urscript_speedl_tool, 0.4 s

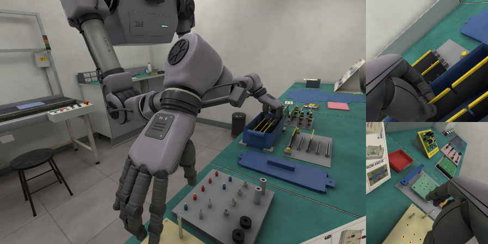R -28 214 215, 0 100 0, -53 0 -85, 96, tips 15 -12 123, 26 105 124, 5 106 125, -16 106 122, -40 102 103. L 405 341 809, 8 100 -4, -75 9 66, 2, tips 14 -38 124, 21 -55 125, 5 -54 125, -12 -43 56, -28 -40 51. Base. Camera 427, -2 36 93, 100 6 0

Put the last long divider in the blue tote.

speedl(in_tool([0.000, 0.000, 0.000, 0.00, 0.00, 0.00]), a=5) # right
rq_move(0) # right
set_thumb([0.000, 0.000, 0.000]) # right
set_index([0.000, 0.000, 0.000]) # right
set_middle([0.000, 0.000, 0.000]) # right
set_ring([0.000, 0.000, 0.000]) # right
set_little([0.000, 0.000, 0.000]) # right
speedl(in_tool([0.000, 0.000, 0.000, 0.00, 0.00, 0.00]), a=5) # left
rq_move(238) # left
set_thumb([0.000, 0.006, 0.002]) # left
set_index([0.000, -0.007, 0.002]) # left
set_middle([0.000, -0.006, 0.002]) # left
set_ring([0.000, 0.001, 0.006]) # left
set_little([-0.001, 0.003, 0.008]) # left
set_base([0.000, 0.000, 0.000])
